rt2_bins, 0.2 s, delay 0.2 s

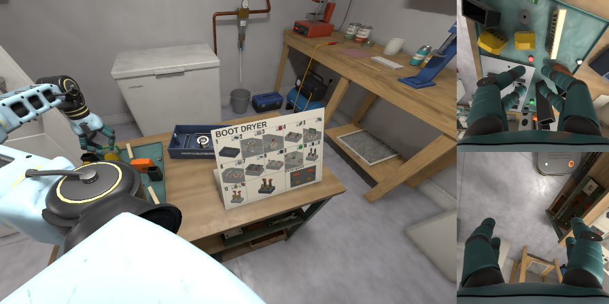R 382 -260 313, 0 0 -100, 0 100 0, 112, tips 19 -66 131, 19 66 131, -19 66 131, -19 -66 131. L 117 686 152, -2 -11 -99, 96 -27 2, 22, tips 19 20 130, 19 -19 130, -19 -18 130, -19 19 130. Base. Head 42 48. Camera 109 54 602, 50 45 -74, 67 -74 0

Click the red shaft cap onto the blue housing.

0 128 128 128 128 128 128 0 128 128 128 128 128 128 128 128 128 128 128 128 126 120 122 108 133 143 195 128 130 128 128 125 129 128 125 129 128 131 129 128 128 128 128 128
